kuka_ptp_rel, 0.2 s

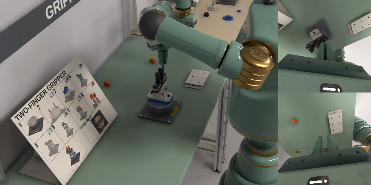R joints 106 57 -108 114 -117 96 -64, 422 -270 1045, -1 0 -100, -100 -1 1, 16. L joints 113 3 -112 90 134 -84 61, 427 -32 1066, 0 0 -100, -68 -74 0, 4. Torso joints 392. Base. Camera -87 1283 1923, 35 -74 -58, -92 -39 -6

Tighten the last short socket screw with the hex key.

L: PTP_REL {A1 -1.19, A2 0.49, A3 1.39, A4 -0.08, A5 -0.72, A6 -1.49, A7 -5.66}
L: GRIP(0.0)
